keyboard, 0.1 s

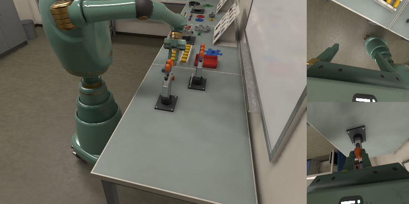R 99 532 1018, -14 81 -56, 97 0 -25, 21. L -66 407 1579, 0 100 0, -9 0 -100, 110. Base. Camera 711, 0 61 79, 100 0 0

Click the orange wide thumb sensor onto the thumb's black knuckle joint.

R> a1 f5 s3 x21
